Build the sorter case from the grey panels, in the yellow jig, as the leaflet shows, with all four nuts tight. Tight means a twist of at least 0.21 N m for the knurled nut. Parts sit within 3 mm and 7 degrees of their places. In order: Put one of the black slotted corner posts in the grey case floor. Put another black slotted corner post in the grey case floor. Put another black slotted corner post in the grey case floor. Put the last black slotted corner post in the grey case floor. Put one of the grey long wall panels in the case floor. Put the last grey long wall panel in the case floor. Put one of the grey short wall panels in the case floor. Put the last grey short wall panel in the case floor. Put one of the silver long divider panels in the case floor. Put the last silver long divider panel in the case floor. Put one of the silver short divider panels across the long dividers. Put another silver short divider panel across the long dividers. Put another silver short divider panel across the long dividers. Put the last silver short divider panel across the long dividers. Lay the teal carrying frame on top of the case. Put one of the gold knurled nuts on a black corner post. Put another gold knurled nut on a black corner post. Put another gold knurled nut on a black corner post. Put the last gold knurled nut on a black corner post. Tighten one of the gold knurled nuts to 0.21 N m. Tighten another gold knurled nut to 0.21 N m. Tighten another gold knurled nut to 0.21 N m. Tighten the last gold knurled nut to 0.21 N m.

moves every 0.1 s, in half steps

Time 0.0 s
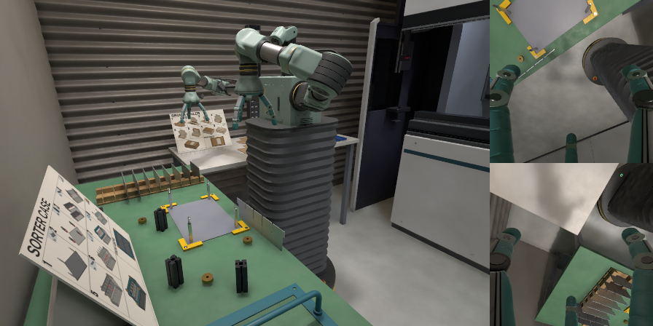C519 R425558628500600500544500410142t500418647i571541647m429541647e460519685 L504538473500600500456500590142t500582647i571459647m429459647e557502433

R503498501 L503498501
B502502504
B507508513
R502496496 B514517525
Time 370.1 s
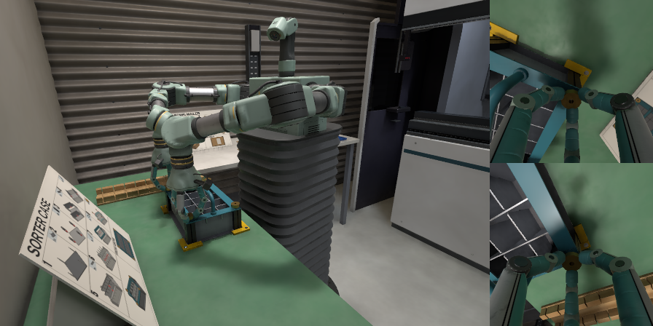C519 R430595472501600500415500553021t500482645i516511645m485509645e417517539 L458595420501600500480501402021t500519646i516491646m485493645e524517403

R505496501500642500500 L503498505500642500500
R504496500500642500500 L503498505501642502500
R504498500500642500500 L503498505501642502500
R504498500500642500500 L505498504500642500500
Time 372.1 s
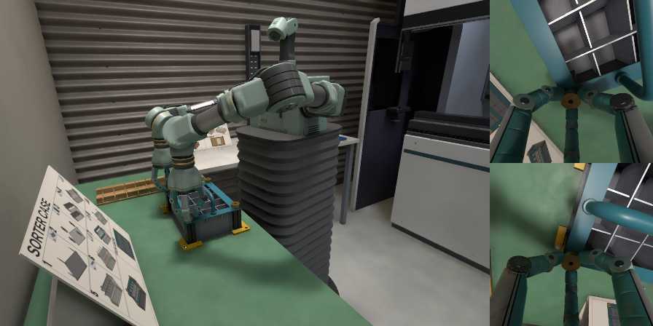C519 R429595472500600500517500401021t500481645i516510645m485508645e418544541 L458595419499600500586501550021t500518645i516491646m485492645e522508405

R502498503500576500500 L501498502500576500500
Rt500512495i487492493m512490493 Li479514486m520506489
Rt500510495i489493494m509491494
Rt500512494i487491492m512489492
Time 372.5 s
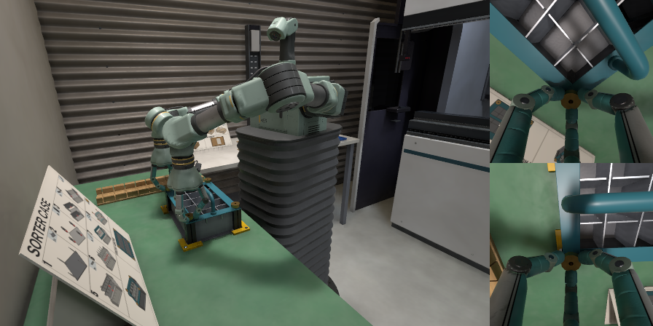C519 R429595473500600500493500400021t500481645i516510645m484508645e419546541 L458595419499600500596501529021t500518646i516491646m485492645e522508405

Rt500514493i485490491m514488491
R504498502500498500500t500508496i491494495m509493495 L502498503500498500500t500490495i484511490m515505492
R504498502500488500500t500503499i497498499m503497499 L502496503500490500500t500496499i494504498m505502498
R505498504500472500500t500499500i501500500m499500500 L502496503500474500500t500501500i501500500m499500500
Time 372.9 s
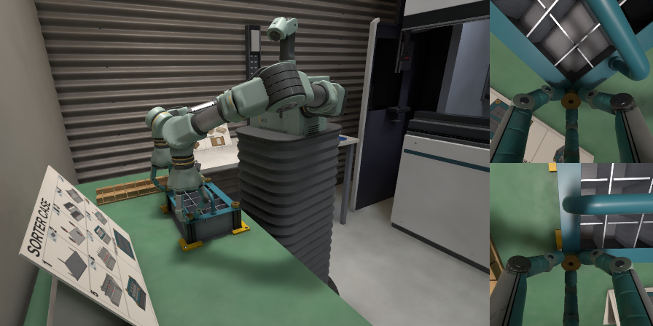C519 R429595473500600500496500400023t500480645i516511645m483509645e419546541 L458595419499600500595500532022t500519646i517491646m484491646e522508405

R505498504500436500500t500498500i502501500m498501500 L502496503500438500500t500502500i502499500m499499500
R504498502500398500500t500497500i503501500m498502500 L502496503500402500500t500503500i503498500m498499500
R501498502500372500500t500496500i504501500m498502500 L502498503500376500500t500504500i503498500m497498500
R501496502500360500500t500494501i506503501m494505501 L501498502500366500500t500507500i506496500m492496500
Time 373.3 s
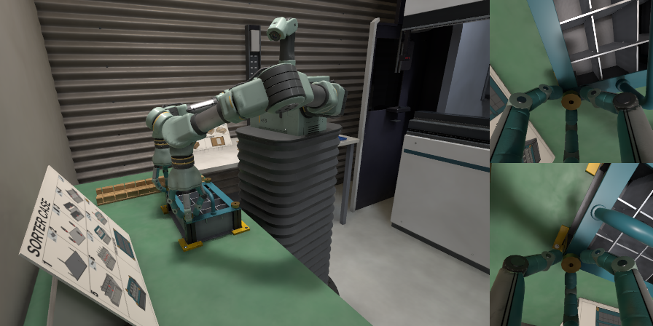C519 R429595473500600500549500413030t500477645i519512645m480511646e418542541 L458595420500600500566500575030t500523646i520489646m480489646e522508405

R501496502500358500500t500494501i506502501m493505501 L503498501500362500500t500506500m491495500
R503496501500356500500i505502501m495503501 L503496501500360500500i504497500m494496500
R503496501500356500500 L503496501500360500500t500502500m498498500
R503496501500354500500t500499500 L503498501500360500500
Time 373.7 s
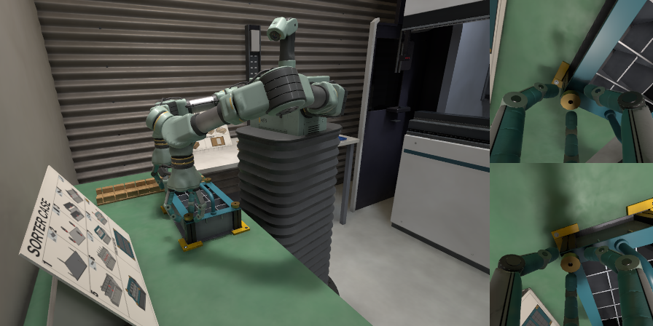C519 R429595472500600500597500475042t500472646i525514646m474514647e417535541 L458595420500600500494500600042t500529646i525486646m474485646e522509405

R501496502500354500500t500499500 L503498501500360500500
R501496502500356500500 L502498503498360501500
R501498502500356500500 L502496503498360501500
R501498502500356500500 L504496502500360500500
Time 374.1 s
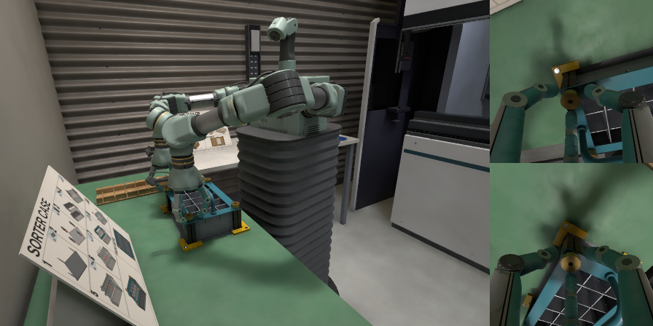C519 R429595472500600500584500554043t500471646i525514646m474514647e416529541 L458595420500600499425500566043t500529646i525486646m474485646e523511404

R501498502500354500500 L503496501500360500500
R503496501500354500500 L503498501500360500500e494512501
R503496501499356498500 L503500501500360500500
R503496501499356498500 L503498501500360500500
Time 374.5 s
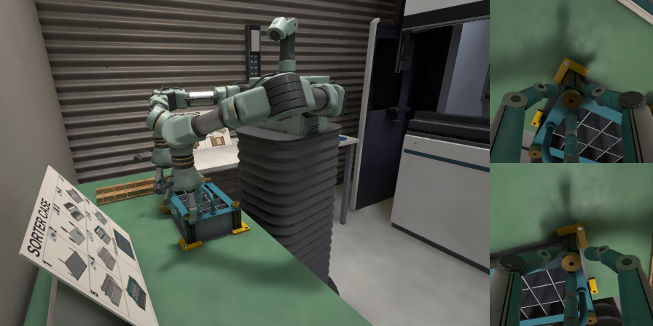C519 R430595471500600500519500598043t500471646i525514646m474514647e416523540 L458595420500600500400500494043t500529646i525486646m474485646e523512404

R503498501500356500500 L503498501500360500500
R503498501498354501500e502484492 L501496502500360500500
R503498501500354500500 L501496502500360500500
R502496503500354500500 L501496502500360500500
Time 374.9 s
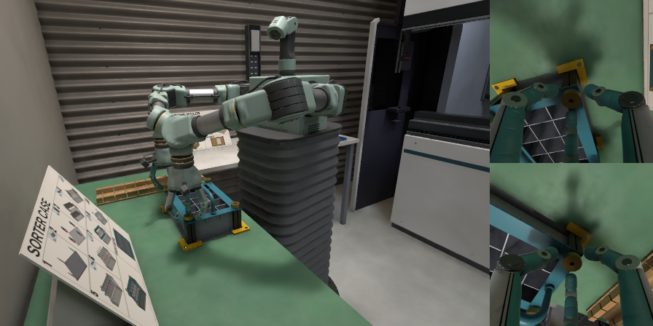C519 R430595472500600500441500581043t500471646i525514646m474514647e416520540 L458595420500600500434501425043t500529646i525486646m474485646e524514403

R501498502500356500500 L504500502500360500500
R502498503500356500500 L503498501500362500500
R501498502500356500500 L504498502500362500500
R501496502500354500500 L501498502500360500500
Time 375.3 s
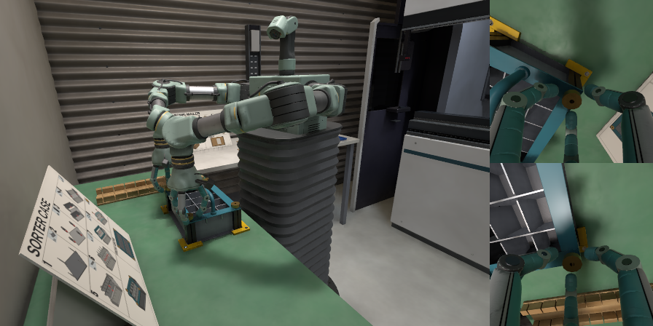C519 R430595472500600500401500513043t500471646i525514646m474514647e417515539 L458595420500600501505501400043t500529646i525486646m474485646e524517402

R501498502500354500500 L502498503500360500500
R503496501500354500500 L501498502500360500500
R503498501500356500500 L503498501499360498500
R503498501500362500500 L503496501500360500500
